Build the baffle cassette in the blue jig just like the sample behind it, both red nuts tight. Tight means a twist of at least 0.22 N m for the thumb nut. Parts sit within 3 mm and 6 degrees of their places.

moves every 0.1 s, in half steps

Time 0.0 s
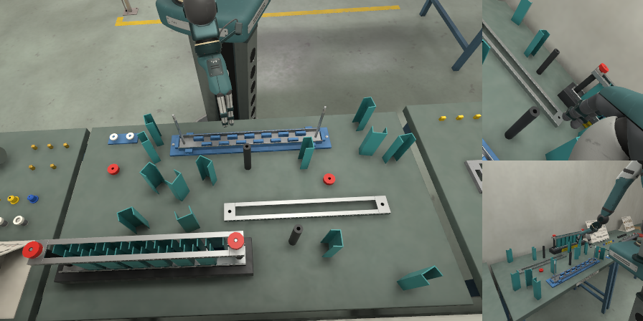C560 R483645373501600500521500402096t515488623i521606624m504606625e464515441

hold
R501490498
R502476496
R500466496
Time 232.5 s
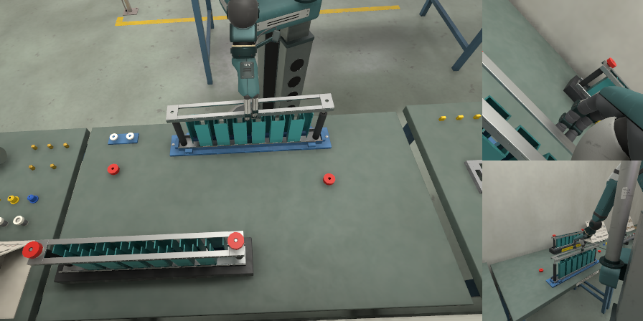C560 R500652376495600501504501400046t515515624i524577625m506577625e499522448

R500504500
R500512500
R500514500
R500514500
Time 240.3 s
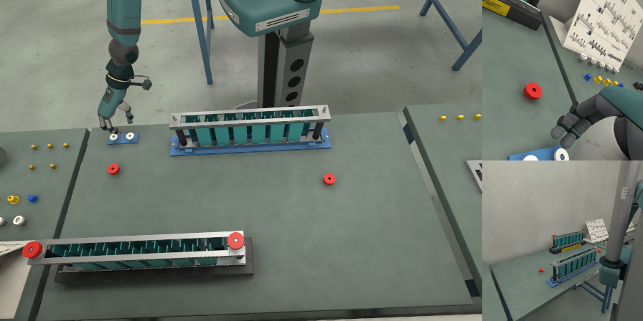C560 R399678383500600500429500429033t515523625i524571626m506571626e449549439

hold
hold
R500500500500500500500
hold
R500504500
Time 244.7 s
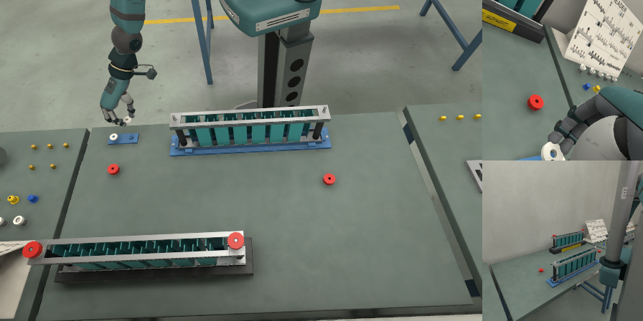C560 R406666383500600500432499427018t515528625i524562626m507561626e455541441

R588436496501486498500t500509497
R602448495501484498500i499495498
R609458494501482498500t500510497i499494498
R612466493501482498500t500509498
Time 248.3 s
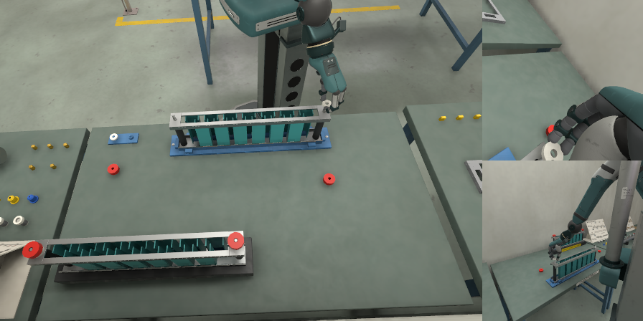C560 R553651377502600502536501407018t515529625i525562626m506562626e518524447

R499522502498500499500
R499516502
R500510500
R500504500
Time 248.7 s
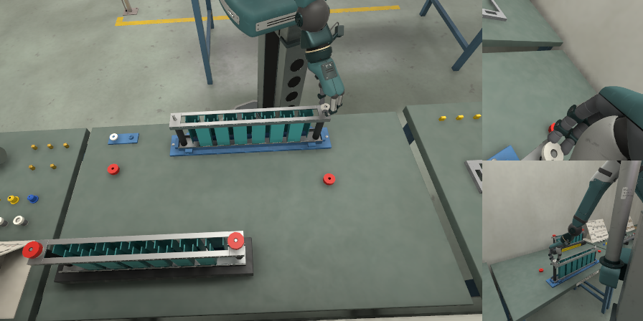C560 R553654377503600502536501407018t515529625i525562626m506562625e519526444

hold
hold
R500512500
R500524500
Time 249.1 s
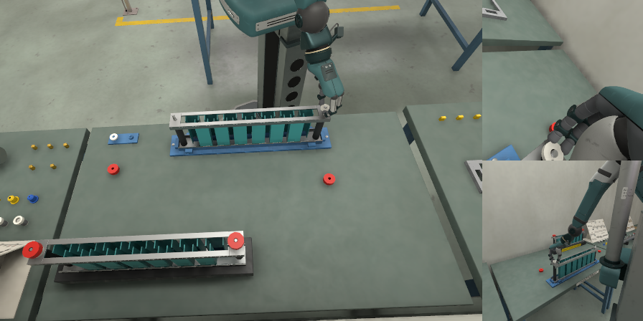C560 R553656377503600502536500407018t515529625i525562626m506562625e520527443

R500520500
hold
hold
hold
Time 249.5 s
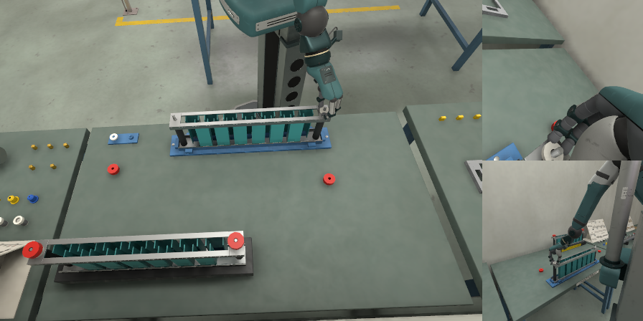C560 R553658377503600502536500407018t515528625i525562626m506562625e520528442

hold
R500498500t501504499i499498499m500499500
Rt500501500i500501500m500500501
R500498500t500498500i500502500m500502500
Rt500496500i500504500m500504499
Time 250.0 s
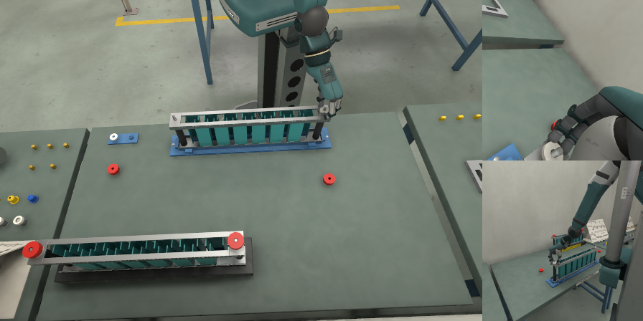C560 R553657377503600502536500407020t515528625i525563626m506562626e520528442

Rt500492500i500509500m500509499
Rt500494500i500507500
Rt500498500i499504500
R500496500
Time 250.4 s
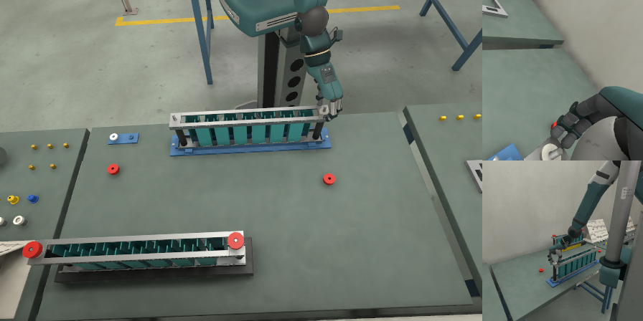C560 R553657377503600502536500407035t515521625i525571626m506571625e520528442

R500476500
R496454500m501500500
R480448502500504500500
R460456503502508501500
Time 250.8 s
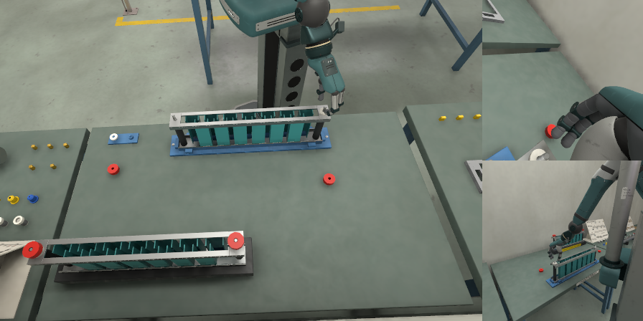C560 R552650377503600501535500406034t515522625i524571626m507571625e517524447

R429468503502516501500
R401478504500522500500
R383488505500526500500
R379496503499526502500
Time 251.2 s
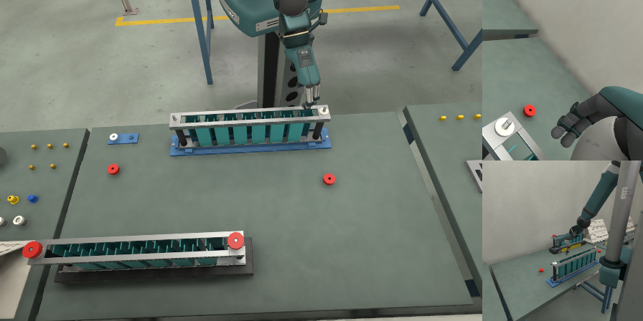C560 R534645378503600501522501402034t515522625i524571626m507571625e509520453

R377500502499528502500
R375500504499528502500
R372500505499530502500
R374502505501530503500
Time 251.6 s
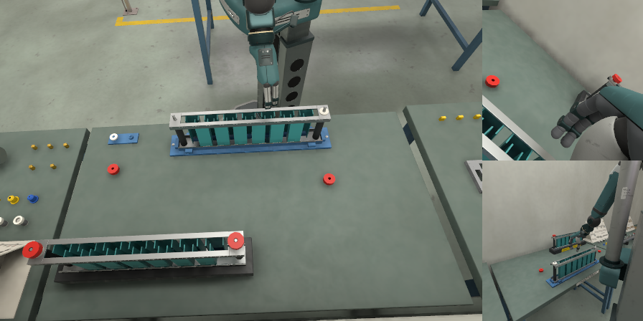C560 R510645379503600500502500400034t515522625i524571626m507571625e502518455

R375504504501530503500
R372504505501530503500
R371504506499530502500
R371506506499530502500
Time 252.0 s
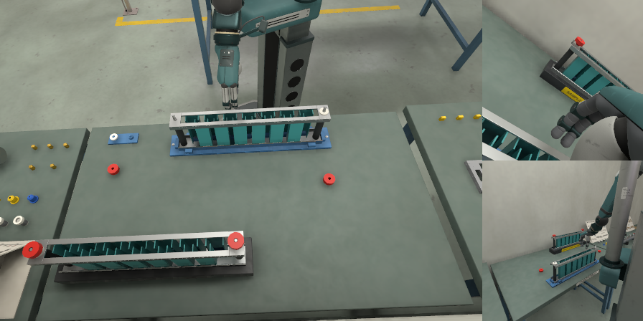C560 R486645380503600500481501402034t515522625i524571626m507571625e494518455

R372506505499530502500
R372508505501528503500
R371510506501528503500
R373510507501526503500
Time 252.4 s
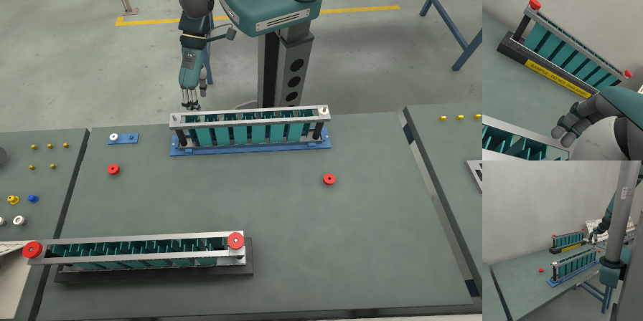C560 R462647380502600500461501408034t515522625i524571626m507571625e486520453

R373512507499526502500
R373514507499524502500
R372518509501524503500
R375520508501522503500
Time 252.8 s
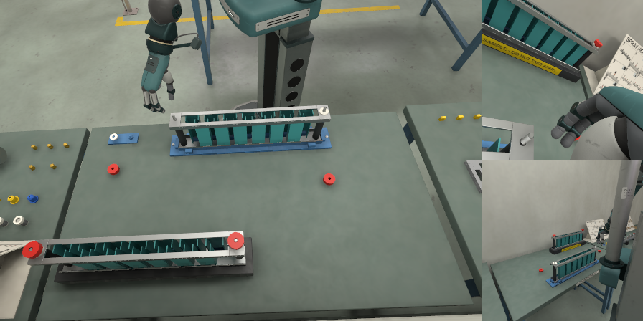C560 R438650381502600500445501416034t515522625i524571626m507571625e476524450

R377522509499520502500
R377526509499520502500
R379530508499518502500
R382536507499518502500
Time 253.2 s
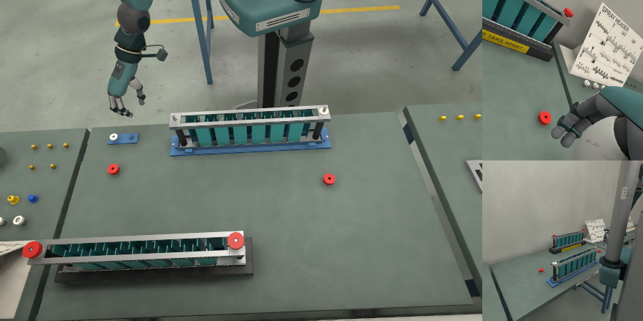C560 R414655382501600500434501425034t515522625i524571626m507571625e464532447

R386544508499516502500
R390554508499514502500
R402568506499512502500
R418580504499510502500
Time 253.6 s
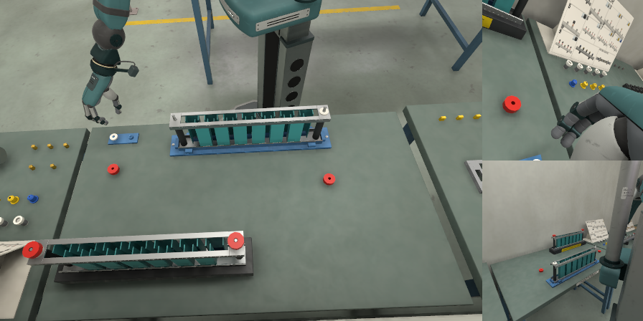C560 R394663383501600500427501431034t515522625i524571626m507571625e451544443

R446578505
R470566505499502502500
R488538502
R497516501499500502500
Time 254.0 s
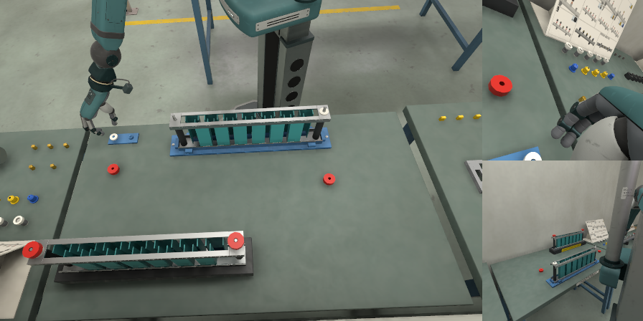C560 R385678383501600500425501434034t515522625i524571626m507571625e443555440

hold
hold
R498524499
R498548499
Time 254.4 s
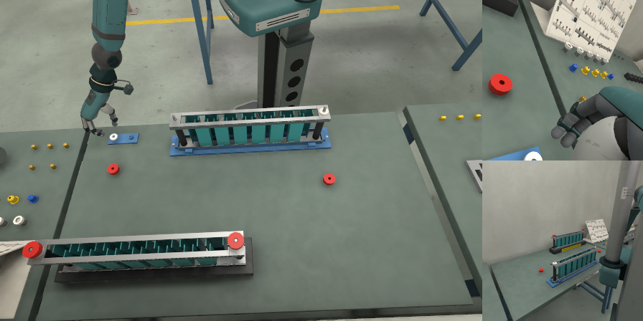C560 R385679383500600500425500434034t515522625i524571626m507571625e443556439

R498558499
R500548500
R502530501
hold
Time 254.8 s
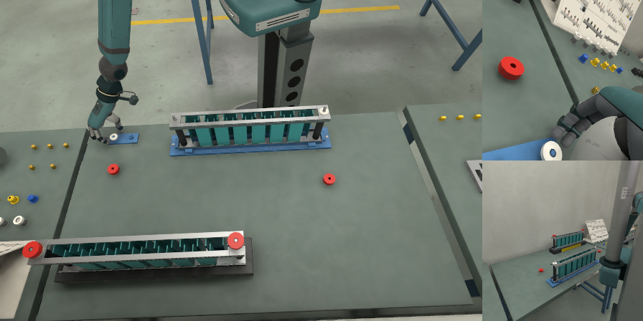C560 R384690383500600500425500434034t515522625i524571626m507571625e440564437

hold
Rt500507500i500494500m500495500
hold
Ri500494500m500495500
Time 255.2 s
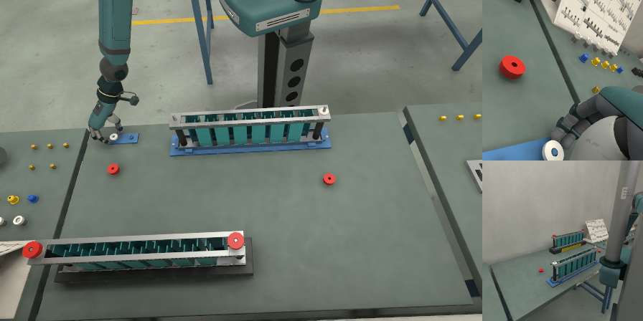C560 R385690383500600500425500434026t515527625i524567626m507568625e440564437

Rt500506500i500493500m500495500
Rt500505499i500493499m500495500
Rt500500499i500499499m500495500
Rt500505499i499496499m500499500
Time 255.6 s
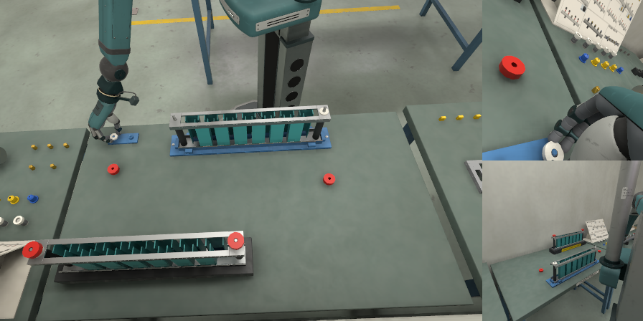C560 R384690383500600500425500434020t515528625i524563626m507563626e440564437

Rt501510498i499495499m499499499
R500498500t501511498m499499499
R500490500t501508498
R500478500m500497498
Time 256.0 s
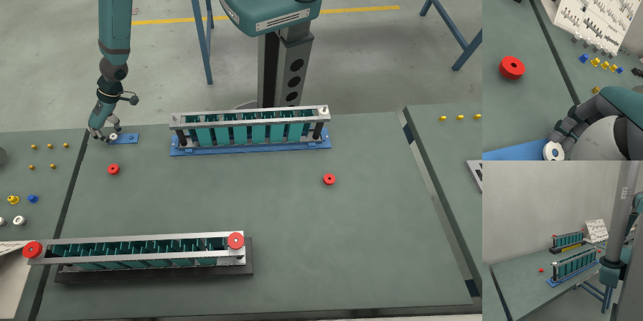C560 R384690383500600500425500434019t515530625i524563626m506564626e440563437

R500468500
R499466502
R500464500t501508498m500497499
R500468500
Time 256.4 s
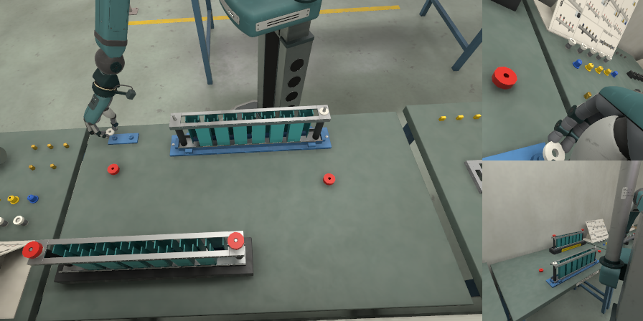C560 R384682383500600500425500434019t515530625i524563626m506564625e442558439

R500480500
hold
Rt501509498i499494498
hold
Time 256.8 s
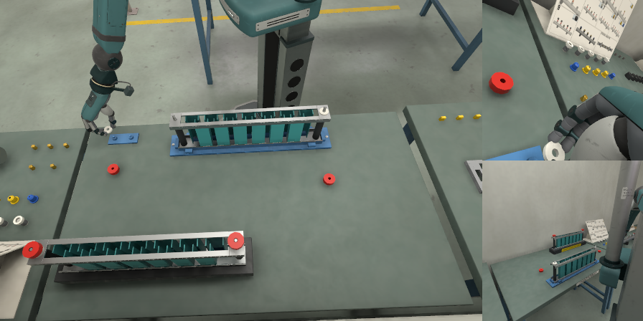C560 R384680383500600500425500434018t515530625i524563626m506564625e443556439

R503498499
R519488497500498500500
R539478495500494500500
R560466493500492500500
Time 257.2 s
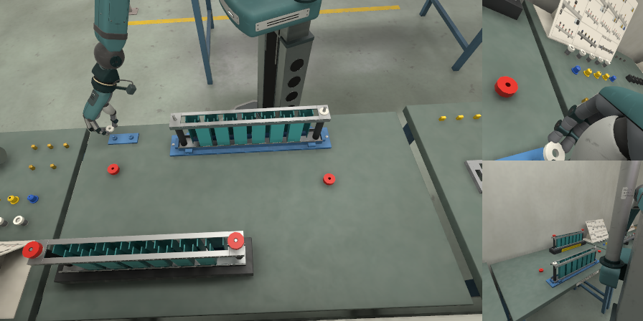C560 R387678383500600500425500433018t514530625i524563626m506564625e445553439

R576456491500490500500
R588450487500488500500t502510497
R593448485501486498500
R595448486501486498500
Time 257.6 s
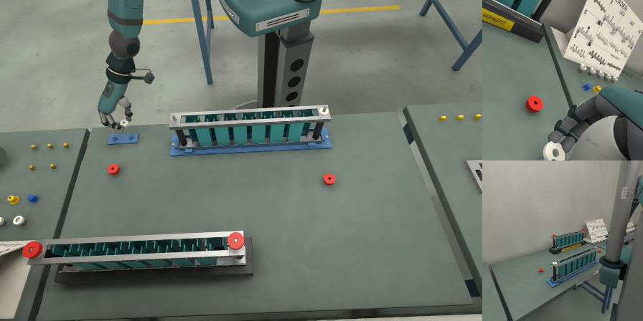C560 R405668381500600499432499427018t515530624i524563626m506564625e455542440

R596446484499486497500
R596446484499484497500
R596446484501484498500
R596448484501484498500
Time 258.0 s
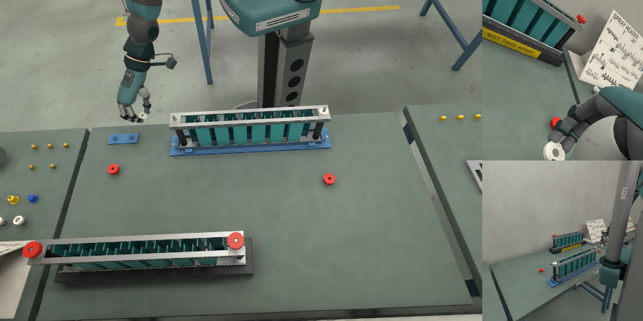C560 R424657378500600499440499420018t515530624i524563626m506564625e467532444

R595450486501484498500
R586454486501484498500
R573462487499486497500
R555478488499490497500
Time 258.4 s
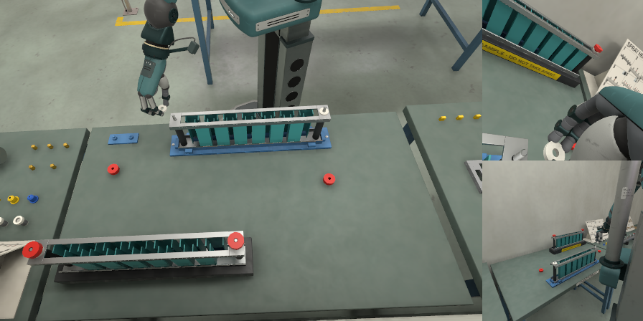C560 R441648376501600499449500414018t515530624i524563626m506564625e477524449

R536492491501494498500
R519498495500496500500
hold
hold
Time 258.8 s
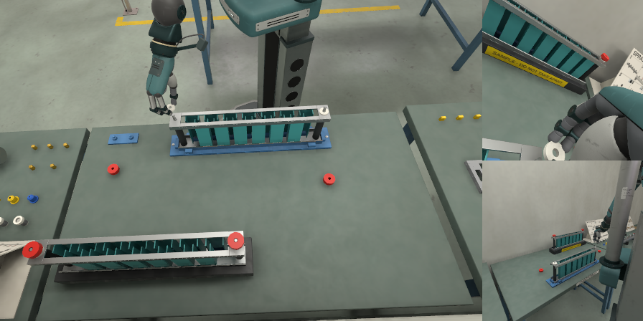C560 R445647375501600499452499412018t515530624i524563626m506564625e479523449

hold
R501514498
R500526500499502497500
R500530500
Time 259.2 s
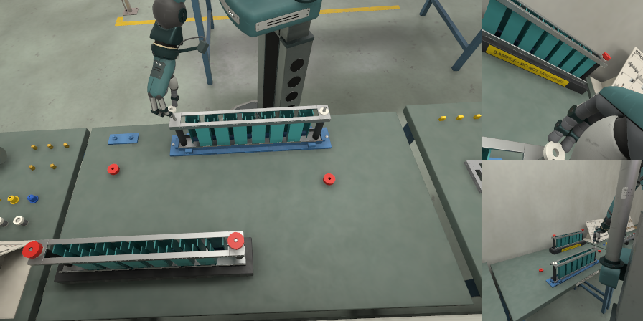C560 R446648375501600499452499412018t515530624i524563626m506564625e479525448

R500528500
R502522501
R501518503
hold
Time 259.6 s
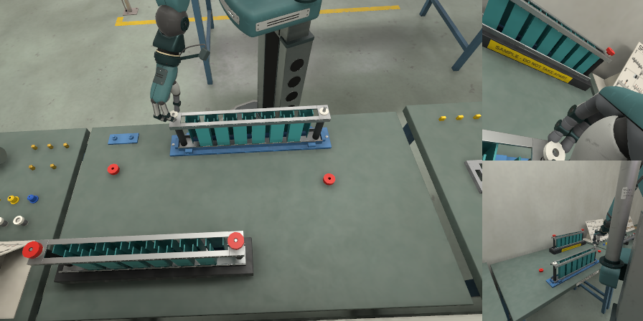C560 R446654375502600498451500413018t515530624i524563626m506564625e477527445

R499504502500500500500
hold
R500502500
R500502500
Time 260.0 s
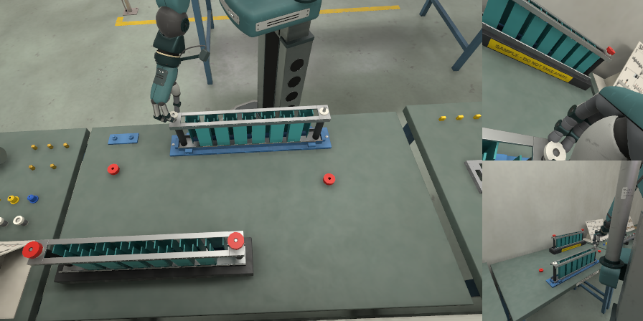C560 R446654375502600498451500413018t515530624i524563626m506564625e477527444

R500512500
R500522500
R500518500
R500508500
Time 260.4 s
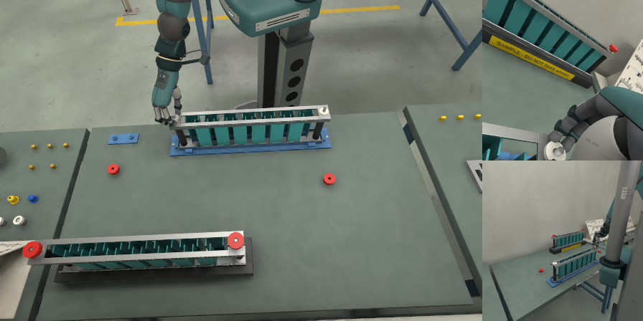C560 R446658375502600498451500413018t515530624i524563626m506564625e476529442

hold
hold
R500498500t501506499i499495499
Rt500502500i500498500m500499500
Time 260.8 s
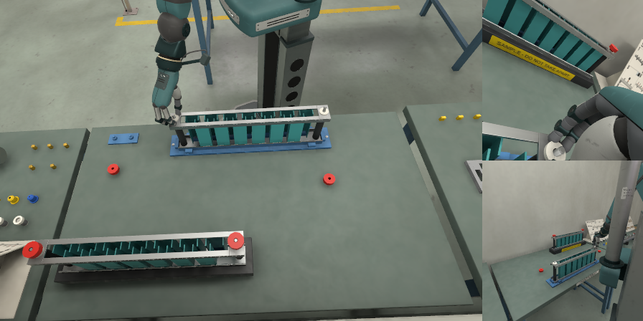C560 R446657375502600498451500413018t515530624i524563626m506564625e476529442

Rt500499500i500501500m500501500
Rt500497500i500503500m500503500
Rt500495500i500505500m500505500
Rt501493500i500509499m500507500
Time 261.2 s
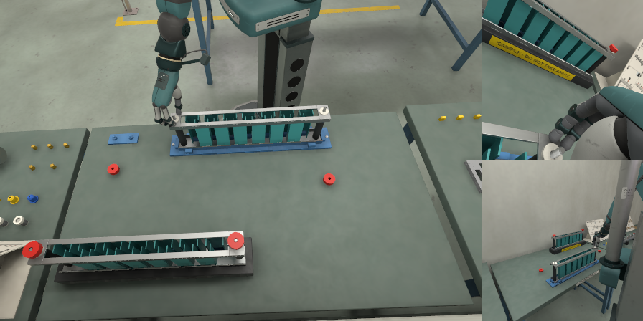C560 R446657375502600498451500413026t514526625i524567626m506568625e476529442

Rt501495500i500506499m500504500
hold
R500494500i499500500
R500476500
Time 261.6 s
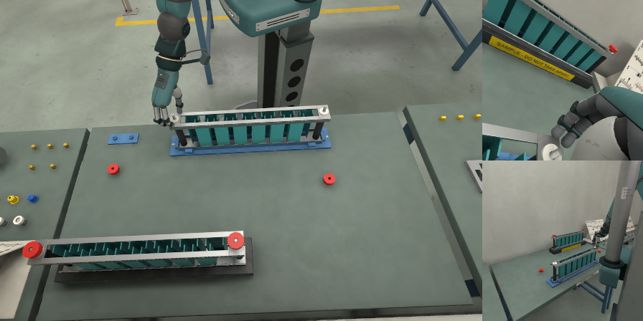C560 R446657375502600498451500413034t515522624i524571625m506571625e476529442

R498462499t500496500i500504500m500504500
R487468495500502500500
R470484489500504500500t500496500
R443496476500508500500
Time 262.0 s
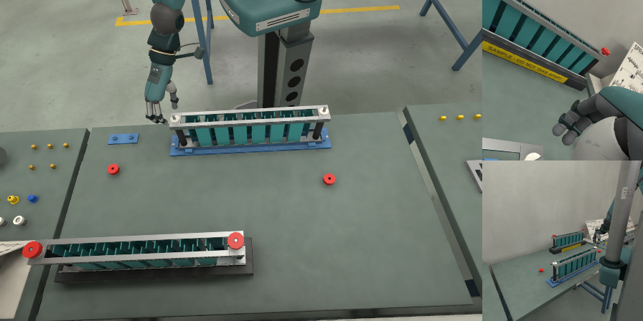C560 R442651373502600498449500414041t515519624i524575625m506575625e477527445

R422502469500510500500
R409508464502510501500
R402510461501510503500
R400516460499510502500
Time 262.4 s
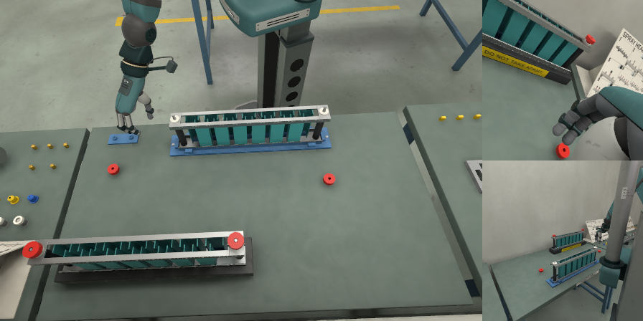C560 R423653365502600499443500418042t515518624i524575625m506575625e469533441

R401520462499510502500
R402528465501508503500
R404536464501508503500
R410550466499508502500
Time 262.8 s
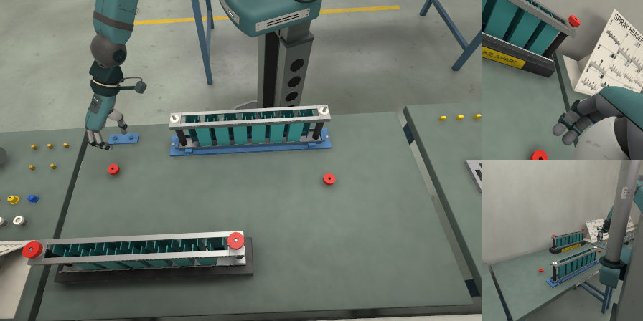C560 R406658358501600500439501421042t515518624i524575625m506575625e459545434

R419562470499506502500
R437576475499504502500
R453582482
R472574490499502502500
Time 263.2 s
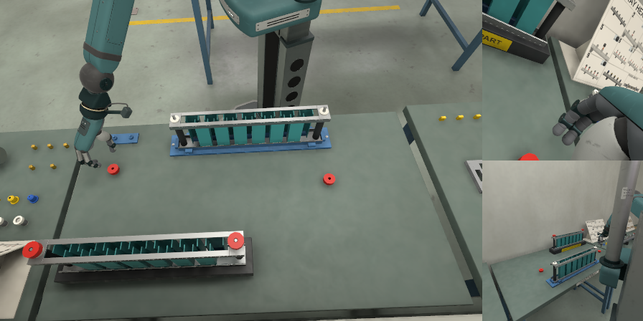C560 R392675352501600501436501423042t515518624i524576625m506575625e450562428

R486558496
R496532500
hold
hold
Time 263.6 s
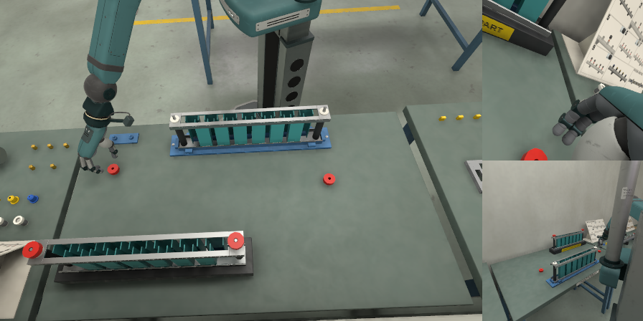C560 R391681352500600500436501423042t515518624i524576625m506575625e448569427

hold
R502524501
R502548501
R502556501
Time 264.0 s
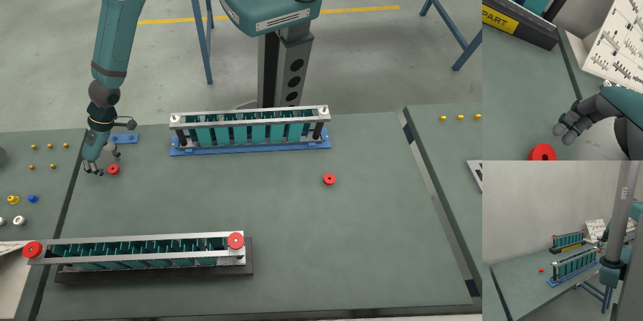C560 R391687352500600500436501423042t515518624i524576625m506575625e447572426

R500548500
R502528501
R502512501499500502500
R500500500
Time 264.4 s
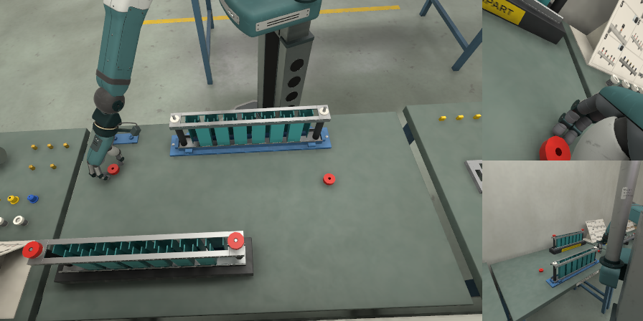C560 R391692352500600500436500423042t515518624i524576625m506575625e447577425

Rt500506500i500496500m500495500
hold
Rt500506500i500496500m500495500
Rt500505500i500496500m500495500
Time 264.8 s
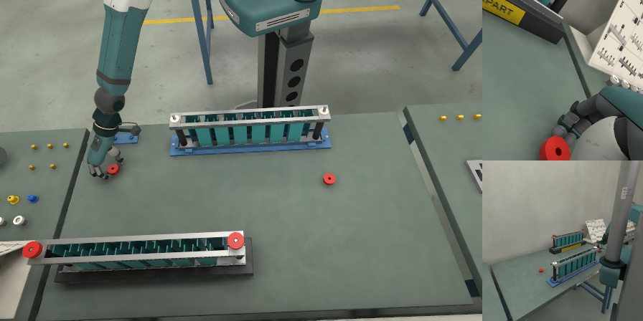C560 R391692352500600500436500423032t515524624i524571625m506570625e446577425

Rt500504500i500496500m500495500
Rt500504500i500496500m500495500
Rt500499500i500496500m500501500
Rt500503499i499500500m500499499
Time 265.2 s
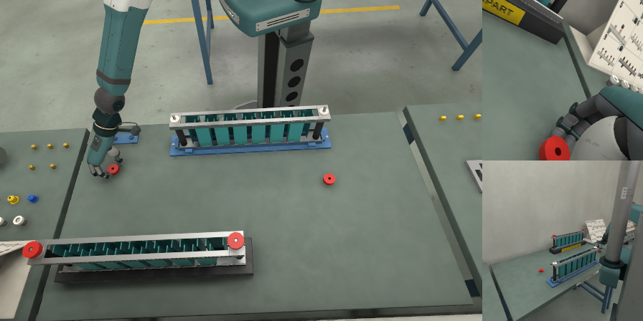C560 R391692352500600500436500423028t515525625i524568625m506568626e446577425

Rt500507499i499499500m500497499
Rt500507499i499500500m500497499
R500498500t500505499
R500490500t500504499i500498499
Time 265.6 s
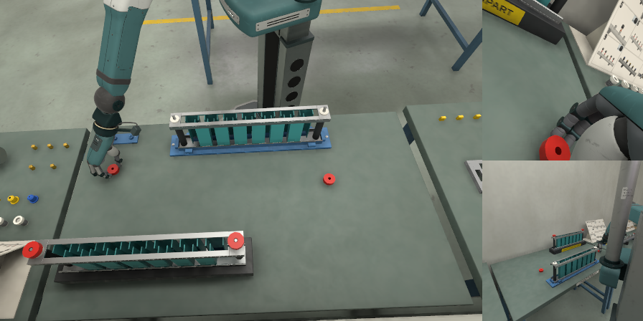C560 R391692352500600500436500423027t515526625i523569626m506568625e447577425

R500478500
R500468500
R500464500
R500464500
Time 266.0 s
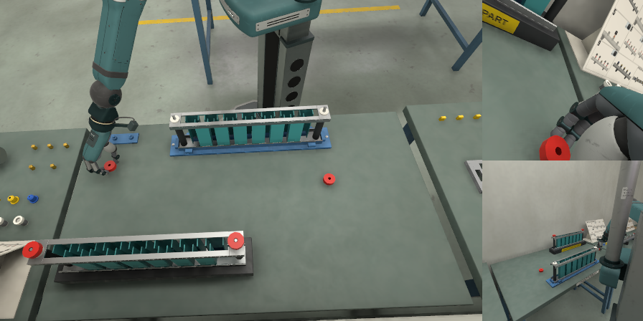C560 R391686352500600500436500423027t515526624i524569625m506568625e447573426

R500468500
R500480500
R500492500
hold
Rt500505499
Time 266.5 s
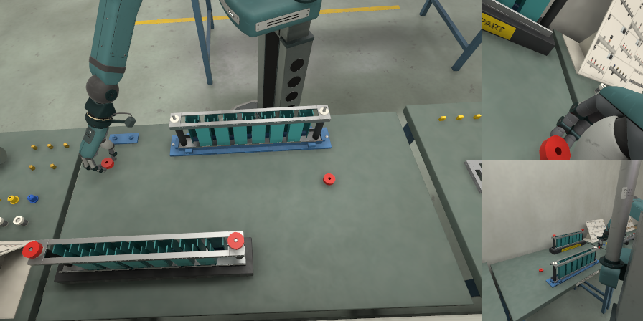C560 R391682352500600500436500423027t515526624i524569625m506568625e448569427

R504498502500500500500
R517488507
R533476514500498500500
R553460523500494500500m500497499
